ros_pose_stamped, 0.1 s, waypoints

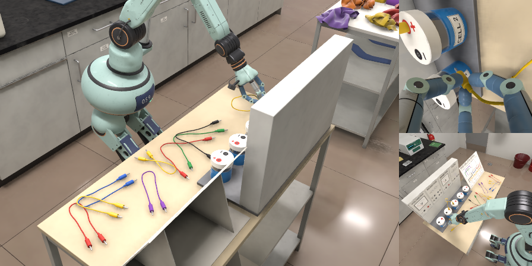R 567 29 93, 61 1 -79, -57 70 -43, 10, tips 0 -12 144, 11 7 145, -11 6 144. Base. Camera 1004 -1303 984, -37 70 -61, 88 48 2
pose: {position: {x: 0.5671, y: 0.0289, z: 0.0930}, orientation: {x: -0.371, y: 0.870, z: -0.121, w: 0.302}}
gripper: {position: 0.0097}
thumb: {thumb_x: 0.0000, thumb_y: -0.0125, thumb_z: 0.1444}
index: {index_x: 0.0114, index_y: 0.0069, index_z: 0.1447}
middle: {middle_x: -0.0113, middle_y: 0.0061, middle_z: 0.1442}
base: {forward: 0.0000, left: 0.0000, turn_left: 0.000}

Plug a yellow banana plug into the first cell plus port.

pose: {position: {x: 0.5691, y: 0.0335, z: 0.1177}, orientation: {x: -0.246, y: 0.924, z: -0.026, w: 0.293}}
gripper: {position: 0.0000}
thumb: {thumb_x: 0.0000, thumb_y: -0.0114, thumb_z: 0.1440}
index: {index_x: 0.0013, index_y: 0.0060, index_z: 0.1407}
middle: {middle_x: -0.0012, middle_y: 0.0041, middle_z: 0.1402}
base: {forward: -0.0005, left: -0.0004, turn_left: 0.000}
